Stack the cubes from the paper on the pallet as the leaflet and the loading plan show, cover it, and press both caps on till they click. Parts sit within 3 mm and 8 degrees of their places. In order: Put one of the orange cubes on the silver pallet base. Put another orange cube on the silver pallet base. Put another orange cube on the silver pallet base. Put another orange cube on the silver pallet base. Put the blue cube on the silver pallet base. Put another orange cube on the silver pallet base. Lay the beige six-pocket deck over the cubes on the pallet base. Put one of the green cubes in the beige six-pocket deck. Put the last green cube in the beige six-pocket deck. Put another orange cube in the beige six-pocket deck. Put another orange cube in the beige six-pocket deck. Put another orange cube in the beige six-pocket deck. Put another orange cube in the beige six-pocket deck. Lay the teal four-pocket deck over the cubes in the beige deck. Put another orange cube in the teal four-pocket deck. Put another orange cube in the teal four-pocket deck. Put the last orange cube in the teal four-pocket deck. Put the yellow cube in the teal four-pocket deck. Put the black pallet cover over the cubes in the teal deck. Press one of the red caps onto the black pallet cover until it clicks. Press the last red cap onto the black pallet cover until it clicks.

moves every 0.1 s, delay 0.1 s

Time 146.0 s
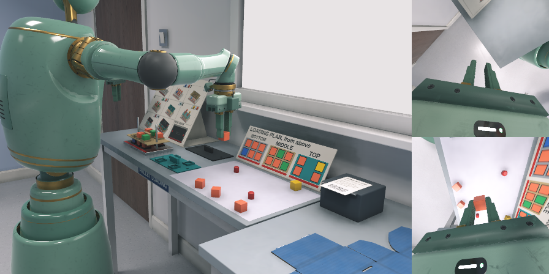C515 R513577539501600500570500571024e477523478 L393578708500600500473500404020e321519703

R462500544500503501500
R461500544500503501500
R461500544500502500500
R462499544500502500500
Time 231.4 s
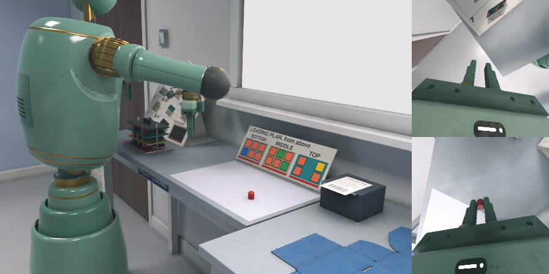C515 R485588588501600500519500598017e510534521 L406578714500600500474500403020e334519708

R457489533
R457488533
R457489532500499501500
R459490531
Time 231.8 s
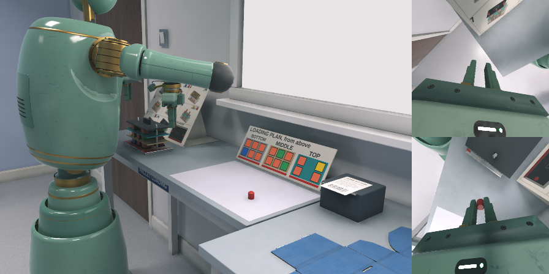C515 R467583602500600500518500598017e512530546 L406578714500600500474500403020e334519708

R462492529e491494554
R469494523e489497543
R478497516
R488499508501500500500
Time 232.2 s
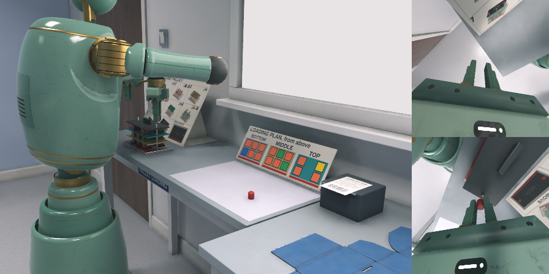C515 R455581612500600500518500598017e509528562 L406578714500600500474500403020e334519708

hold
hold
hold
R500500500
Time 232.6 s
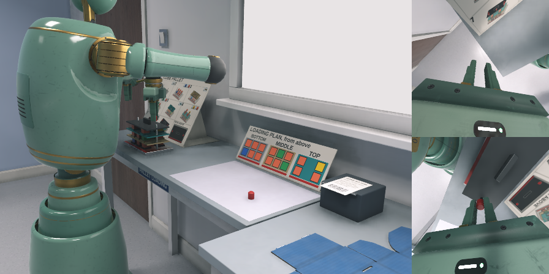C515 R453581613500600500518500598017e507528566 L406578714500600500474500403020e334519708

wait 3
R499498502
R499498503
R499498503
hold
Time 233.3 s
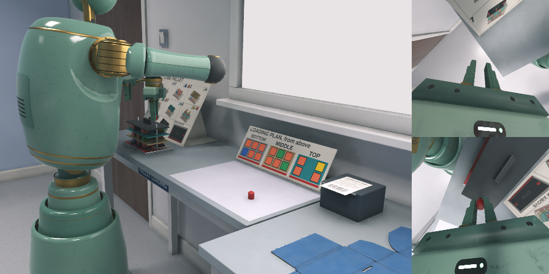C515 R453581614500600500517500598017e507528567 L406578714500600500474500403020e334519708

hold
R500500499
hold
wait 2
R503505498
